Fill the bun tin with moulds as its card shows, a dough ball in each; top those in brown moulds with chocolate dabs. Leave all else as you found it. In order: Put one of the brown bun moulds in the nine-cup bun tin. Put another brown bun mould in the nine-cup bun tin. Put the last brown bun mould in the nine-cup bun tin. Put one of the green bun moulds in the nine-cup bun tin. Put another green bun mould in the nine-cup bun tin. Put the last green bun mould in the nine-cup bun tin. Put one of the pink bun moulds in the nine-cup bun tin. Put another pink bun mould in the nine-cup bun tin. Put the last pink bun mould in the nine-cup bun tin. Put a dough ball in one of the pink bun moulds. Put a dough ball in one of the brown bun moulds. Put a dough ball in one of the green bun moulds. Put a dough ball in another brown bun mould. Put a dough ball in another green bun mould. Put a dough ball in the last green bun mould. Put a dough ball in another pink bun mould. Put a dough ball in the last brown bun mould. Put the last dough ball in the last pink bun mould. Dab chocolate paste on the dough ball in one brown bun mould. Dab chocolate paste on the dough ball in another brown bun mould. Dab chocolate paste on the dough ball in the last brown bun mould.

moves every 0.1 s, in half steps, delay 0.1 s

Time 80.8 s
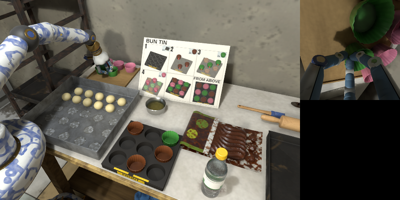C540 R435664515522594525563467570002t500487646i507503646m494503646e383577433

R504454493
R511440470
R520440443497504501500
R529458421497508501500
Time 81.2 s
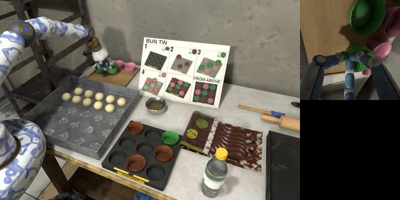C540 R436656512522594525563467570001t500488646i506503646m495503646e383569431

R534484407496508503500
R534496401496508503500
R538498398497510501500
R538500398497510501500
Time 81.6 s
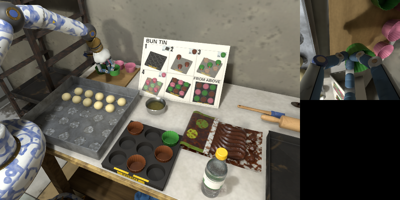C540 R443650493522595523567469567001t500488646i506503646m495503646e383553423

R535500399496510503500
R535500399496510503500e516464468
R535500399496510503500
R536500402496510503500
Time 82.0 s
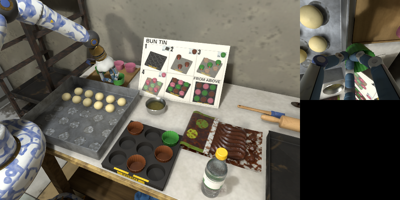C540 R451650471522595520572470562001t500488646i506503646m495503646e387543415

R537500400497510501500
R535500399497508501500
R535500399496508503500
R537500400496510503500
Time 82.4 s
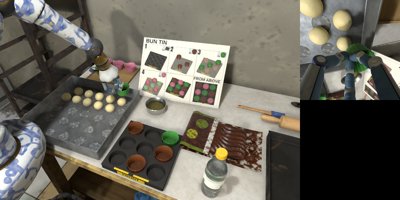C540 R458651449523596518576471558001t500488646i506503646m495503646e393536406

R537500400496510503500
R535498399497510501500
R535500399499510502500
R536500402498510504500
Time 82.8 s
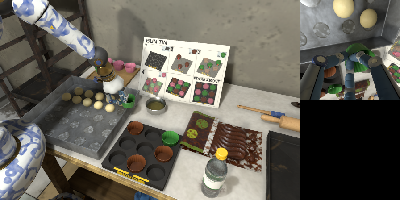C540 R466650427522596515581473553001t500488646i506503646m495503646e400531397

R537500400496510503500
R534498401497508501500
R535498399497508501500
R535500399498510504500e528500467
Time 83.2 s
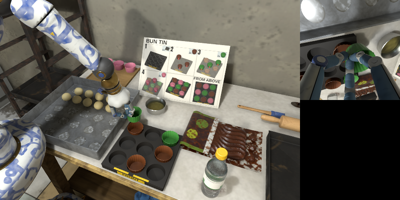C540 R474650405522597512585475547001t500488646i506503646m495503646e408529386

R537502400498510504500
R534516407497510501500
R529532416497508501500
R520546443499506502500
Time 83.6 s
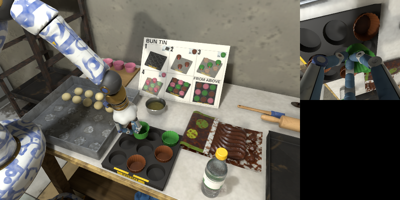C540 R482652384521597510588477541001t500488646i506503646m495503646e415530379

R510552471
R503546490
R501536498
R500520500
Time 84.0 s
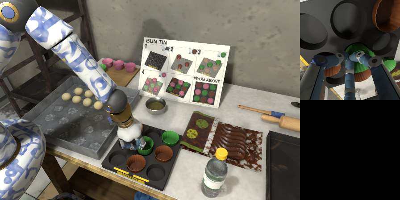C540 R485662376520598509589478539001t500488646i506503646m495503646e424535374

hold
hold
hold
hold
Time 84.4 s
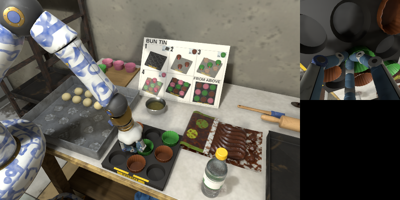C540 R485665376520598509589478539001t500488646i506503646m495503646e426537374

Rt500504498i496498497m504498496
Rt500499500i502502500m497502499
Rt500496500i507504500m492505500
Ri507504501
Rt500497500i506503501
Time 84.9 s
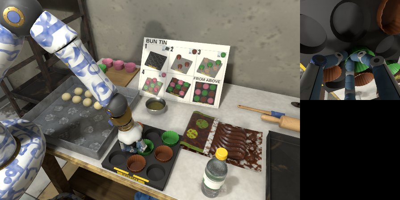C540 R485665376520598509589478539009t500485646i510506645m490506646e426536374

hold
R500496500
R498490499
R494472499t500501500
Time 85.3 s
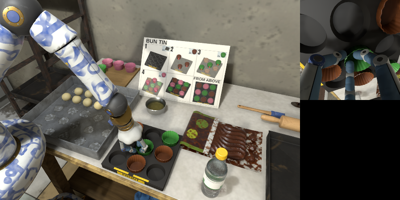C540 R485664375520597509589478539016t500483646i514508646m487508646e426536374

R488454505
R475450532501494498500
R461458563501490498500
R457476586500490500500
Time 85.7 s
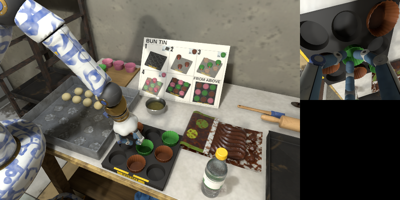C540 R480655380521597510588476541016t500484646i514508647m487508646e419531375

R456492596500488500500
R454500600501488498500
R454500600501488498500
R454500600501488498500
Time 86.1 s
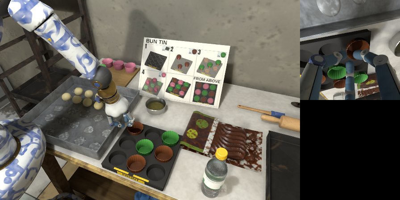C540 R470653401521597512584476549016t500484646i514508647m487508646e409528383

R453500602503488499500
R454500600503488499500
R454500600503486499500
R454500600501488498500
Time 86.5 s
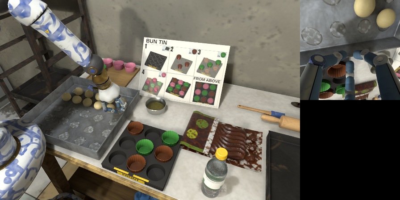C540 R460653423521597515579474556016t500484646i514508647m487508646e401529393

R454500600501488498500e455516549
R454500600503488499500e457518545
R455500598504488497500
R454500600504488497500
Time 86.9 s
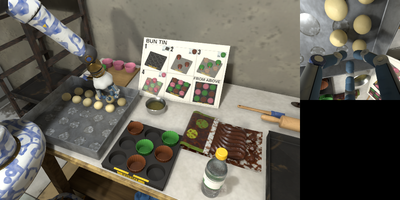C540 R450654445521596517573473563016t500484646i514508647m487508646e392533403

R454498600503488499500
R454498600503488499500
R454500600503488499500
R454500600503486499500
